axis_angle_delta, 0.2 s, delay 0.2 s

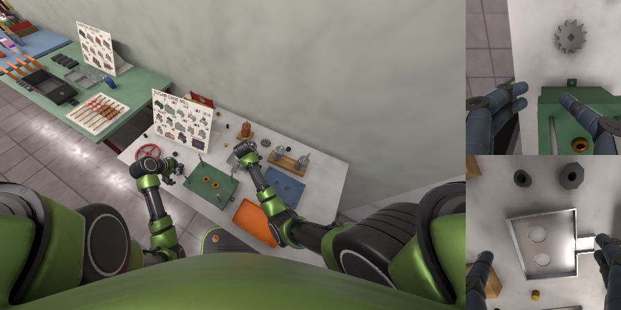R 552 -79 74, 9 5 -99, -82 57 -5, 126, tips 0 -75 145, 12 74 146, -12 74 146. L 411 290 132, 0 0 -100, 81 -59 0, 40, tips 0 29 146, 12 -28 147, -12 -28 147. Base. Head 0 60. Camera 100 1 894, 50 0 -87, 0 -100 0

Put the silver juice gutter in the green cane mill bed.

right position: -0.1 -0.6 -0.9; rotation: -0.41 0.71 0.57 7.4; index: 0.0 0.0 0.0; middle: 0.0 0.0 0.0
left position: 0.0 0.0 0.0; gripper: 4.0; thumb: 0.0 0.0 0.0; index: 0.0 0.0 0.0; middle: 0.0 0.0 0.0
base: 0.0 0.0 0.0
head: 0.1 0.0
